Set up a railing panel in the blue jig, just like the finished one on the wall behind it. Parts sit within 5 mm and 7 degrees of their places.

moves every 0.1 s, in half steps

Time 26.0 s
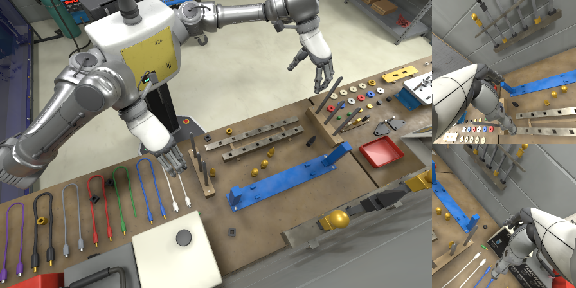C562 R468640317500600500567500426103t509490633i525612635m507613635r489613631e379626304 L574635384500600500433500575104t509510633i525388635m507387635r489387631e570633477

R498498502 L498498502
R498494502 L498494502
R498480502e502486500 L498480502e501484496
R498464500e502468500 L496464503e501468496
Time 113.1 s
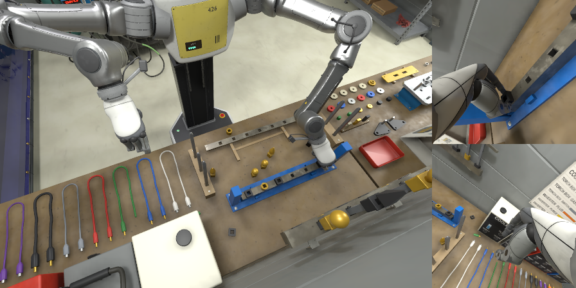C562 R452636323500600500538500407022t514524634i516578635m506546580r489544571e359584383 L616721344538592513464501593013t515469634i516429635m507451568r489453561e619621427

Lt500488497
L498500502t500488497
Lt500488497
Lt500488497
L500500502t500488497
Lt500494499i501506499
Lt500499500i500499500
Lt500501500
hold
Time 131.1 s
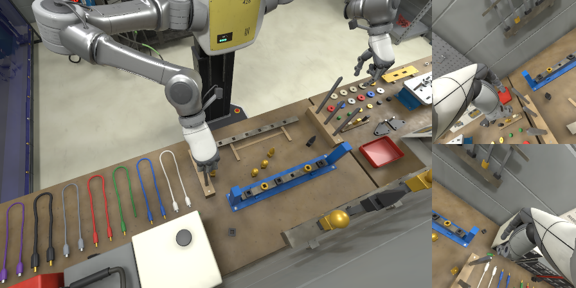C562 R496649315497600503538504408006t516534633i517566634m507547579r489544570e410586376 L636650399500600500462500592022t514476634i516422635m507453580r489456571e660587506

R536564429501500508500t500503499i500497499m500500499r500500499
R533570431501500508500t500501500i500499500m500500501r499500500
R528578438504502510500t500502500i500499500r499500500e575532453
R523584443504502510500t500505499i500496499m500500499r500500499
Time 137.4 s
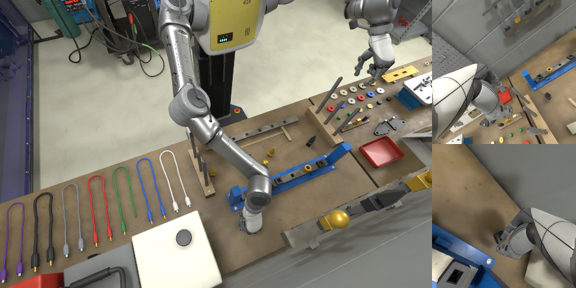C562 R529726286465591522528533410006t516535634i517568636m507547580r489544571e480634355 L636650399500600500462500592022t514476634i516422635m507453580r489456571e660587506

R500454502498504500500t500498500i500500499e504470497
R506452499490510502500t499495500i500503499
R510450496486514502500t499492500i500507500
R510456498482518503500t498490500i499511500
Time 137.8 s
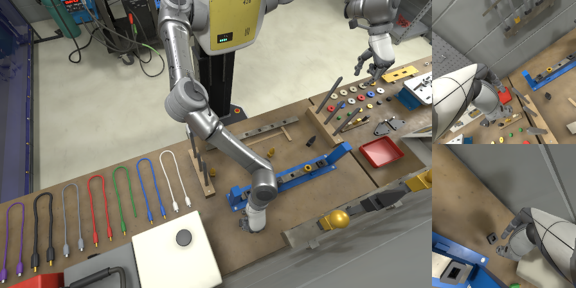C562 R531716286465592518522527406011t515531634i517570635m507547580r489544571e479626354 L636650399500600500462500592022t514476634i516422635m507453580r489456571e660587506

R506468499480520503500t498490500i499510500
R502488502481520505500
R498506502481520505500
R500522502481518505500i500501500
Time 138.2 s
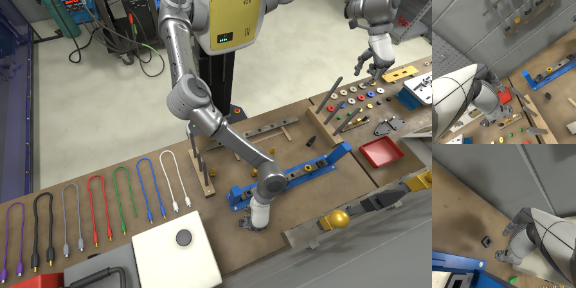C562 R532713285464593510506513401026t514521634i516580635m507547580r489544571e482624354 L636650399500600500462500592022t514476634i516422635m507453580r489456571e660587506

R502532500483516507500
R506536499487514506500
R506534499489512506500e548542520
R506526499492508503500
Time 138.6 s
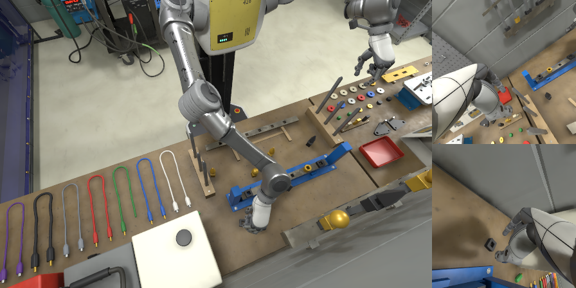C562 R533721284461592505494503400026t514521634i516580635m507547580r489544571e490632357 L636650399500600500462500592022t514476634i516422635m507453580r489456571e660587506

R504516499494504503500
R500508500
R498502502498502500500
hold
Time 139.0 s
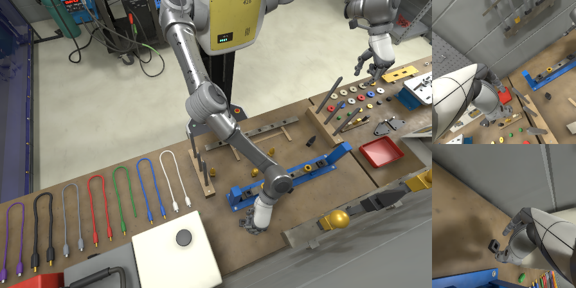C562 R534723284459591504492500400026t514521634i516580635m507547580r489544571e493635359 L636650399500600500462500592022t514476634i516422635m507453580r489456571e660587506

hold
hold
R492508499
R484518499500502500500
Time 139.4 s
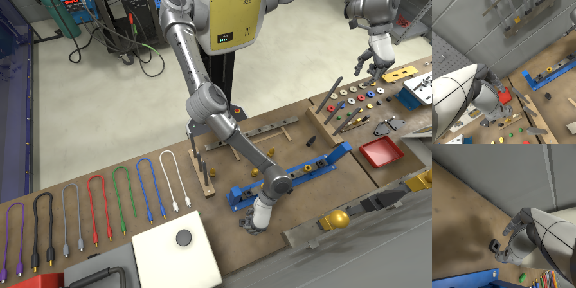C562 R533725283459591504491500400026t514521634i516580635m507547580r489544571e493636359 L636650399500600500462500592022t514476634i516422635m507453580r489456571e660587506

R482524501
R482524503
R486522502
R489520504t500503500i500499500
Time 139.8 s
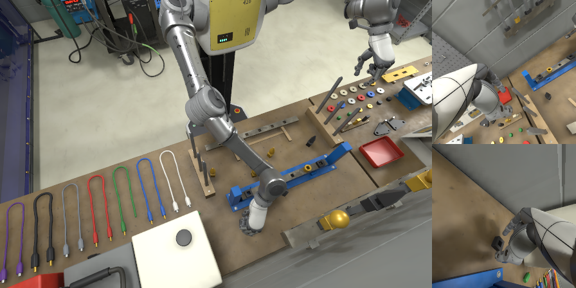C562 R531730283459591504490500400026t514521634i516580635m507547580r489544571e493640359 L636650399500600500462500592022t514476634i516422635m507453580r489456571e660587506

R490514504t501506500i500495500
R492508501t501509500i500492500
R494504503t502510500i500490500
Rt501506500i500492500
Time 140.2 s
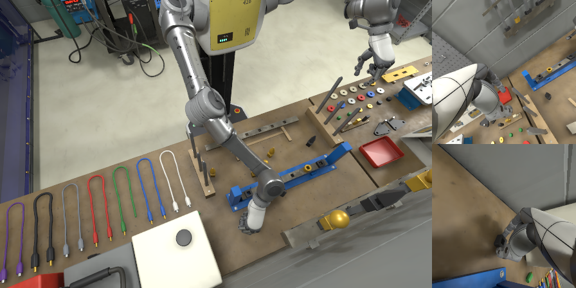C562 R530732284459591504491500400013t515530635i516573636m507547580r489544571e492642360 L636650399500600500462500592022t514476634i516422635m507453580r489456571e660587506

Rt500503499i500497499m500500499
Rt500507498i501493498m500500497r500500497
R494500501t501511497i502490497m500500496
Rt501511497r500500497
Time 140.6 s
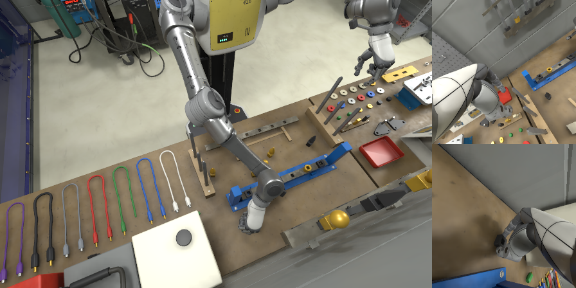C562 R530733283459591504491500400012t515531634i517571635m507547577r489544568e492642360 L636650399500600500462500592022t514476634i516422635m507453580r489456571e660587506

Rt501512497i502489497m500500497r500500497
Rt501512497i501489497m500500497r500500497
Rt501511497m500500497r500500497
Rt501512497m500500497r500501497
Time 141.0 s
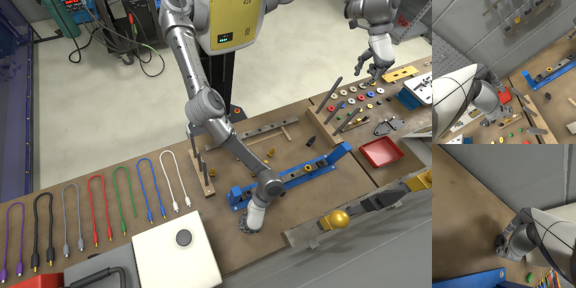C562 R530733283459591504491500400012t515531634i517571635m507547573r489544565e492642360 L636650399500600500462500592022t514476634i516422635m507453580r489456571e660587506

R496496503t501512497m500500497r500501497
R499480504t501512497m500500497r500501497
R503460508t501512497m500500497
R518444519500496500500t501512497m500501497r500501498e498454490
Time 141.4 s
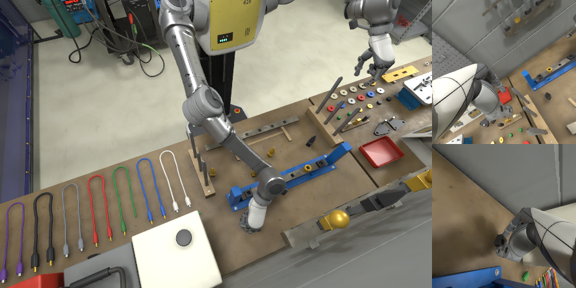C562 R531727284459591504491500400012t515531634i516571635m507547569r489545561e491639358 L636650399500600500462500592022t514476634i516422635m507453580r489456571e660587506

R532438535500494500500t501512497e505448491
R549440548500492500500t501512497r500502499e512448498
R561446557502490500500t501512497
R565452560502486500500t501512497
